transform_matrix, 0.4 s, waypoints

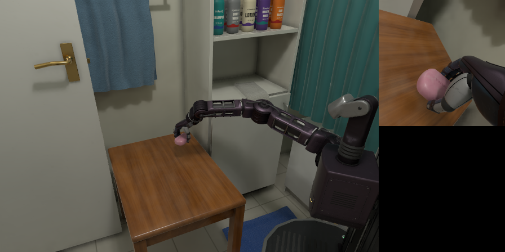R 703 -171 609, 0 0 -100, 98 -21 0, 50, tips 13 8 105, 17 71 106, 3 71 105, -10 71 102, -24 88 86. Camera 239 829 1299, 34 -80 -49, -92 -38 -2
matrix: 0.211 0.977 -0.003 0.703 0.977 -0.211 0.001 -0.171 0.000 -0.003 -1.000 0.609; gripper: 0.050; thumb: 0.013 0.008 0.105; index: 0.017 0.071 0.106; middle: 0.003 0.071 0.105; ring: -0.010 0.071 0.102; little: -0.024 0.088 0.086

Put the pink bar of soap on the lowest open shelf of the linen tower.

matrix: 0.212 0.977 -0.002 0.703 0.977 -0.212 0.000 -0.171 0.000 -0.002 -1.000 0.712; gripper: 0.036; thumb: 0.012 0.021 0.104; index: 0.017 0.064 0.106; middle: 0.003 0.067 0.105; ring: -0.010 0.069 0.102; little: -0.024 0.088 0.085
